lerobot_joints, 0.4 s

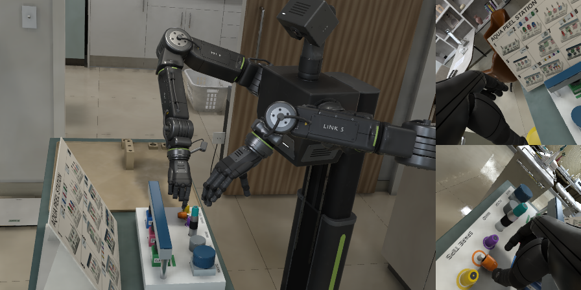R joints 111 20 -132 114 82 -15 19, 418 28 93, 0 0 -100, 21 98 0, 18, tips 13 18 104, 13 61 105, 5 37 62, -8 34 56, -18 33 50. L joints -2 105 15 123 86 -62 42, 453 344 289, 0 0 -100, -100 0 0, 81, tips 13 10 103, 18 -89 104, 3 -90 105, -11 -90 102, -24 -88 86. Torso joints 783. Base. Camera 941 1240 836, -42 -82 -39, -91 41 11
{"right_j1.pos": 111.1, "right_j2.pos": 19.8, "right_j3.pos": -132.4, "right_j4.pos": 113.6, "right_j5.pos": 82.0, "right_j6.pos": -14.5, "right_j7.pos": 19.4, "right_grip.pos": 23, "right_thumb_x.pos": 12.7, "right_thumb_y.pos": 18.0, "right_thumb_z.pos": 104.4, "right_index_x.pos": 12.9, "right_index_y.pos": 60.9, "right_index_z.pos": 105.0, "right_middle_x.pos": 4.9, "right_middle_y.pos": 36.8, "right_middle_z.pos": 62.2, "right_ring_x.pos": -8.1, "right_ring_y.pos": 33.9, "right_ring_z.pos": 55.9, "right_little_x.pos": -18.2, "right_little_y.pos": 33.1, "right_little_z.pos": 50.1, "left_j1.pos": -2.5, "left_j2.pos": 105.3, "left_j3.pos": 14.9, "left_j4.pos": 123.3, "left_j5.pos": 86.0, "left_j6.pos": -62.3, "left_j7.pos": 41.6, "left_grip.pos": 100, "left_thumb_x.pos": 12.6, "left_thumb_y.pos": 10.3, "left_thumb_z.pos": 103.3, "left_index_x.pos": 17.7, "left_index_y.pos": -89.0, "left_index_z.pos": 104.3, "left_middle_x.pos": 3.3, "left_middle_y.pos": -89.5, "left_middle_z.pos": 105.3, "left_ring_x.pos": -10.6, "left_ring_y.pos": -90.1, "left_ring_z.pos": 102.1, "left_little_x.pos": -23.7, "left_little_y.pos": -87.9, "left_little_z.pos": 85.7, "t1.pos": 782.6, "forward.pos": 0.0, "left.pos": 0.0, "turn_left.pos": 0.0}

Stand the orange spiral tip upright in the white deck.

{"right_j1.pos": 108.2, "right_j2.pos": 20.3, "right_j3.pos": -131.2, "right_j4.pos": 113.4, "right_j5.pos": 74.4, "right_j6.pos": -16.2, "right_j7.pos": 25.7, "right_grip.pos": 23, "right_thumb_x.pos": 12.7, "right_thumb_y.pos": 17.3, "right_thumb_z.pos": 104.2, "right_index_x.pos": 12.7, "right_index_y.pos": 61.0, "right_index_z.pos": 104.7, "right_middle_x.pos": 4.8, "right_middle_y.pos": 36.9, "right_middle_z.pos": 62.3, "right_ring_x.pos": -8.1, "right_ring_y.pos": 33.9, "right_ring_z.pos": 56.0, "right_little_x.pos": -18.1, "right_little_y.pos": 33.2, "right_little_z.pos": 50.1, "left_j1.pos": -2.6, "left_j2.pos": 105.4, "left_j3.pos": 15.0, "left_j4.pos": 123.3, "left_j5.pos": 86.0, "left_j6.pos": -62.2, "left_j7.pos": 41.6, "left_grip.pos": 100, "left_thumb_x.pos": 12.6, "left_thumb_y.pos": 10.3, "left_thumb_z.pos": 103.3, "left_index_x.pos": 17.7, "left_index_y.pos": -89.0, "left_index_z.pos": 104.3, "left_middle_x.pos": 3.3, "left_middle_y.pos": -89.5, "left_middle_z.pos": 105.3, "left_ring_x.pos": -10.6, "left_ring_y.pos": -90.1, "left_ring_z.pos": 102.1, "left_little_x.pos": -23.7, "left_little_y.pos": -87.9, "left_little_z.pos": 85.7, "t1.pos": 782.6, "forward.pos": 0.1, "left.pos": 0.1, "turn_left.pos": 0.0}
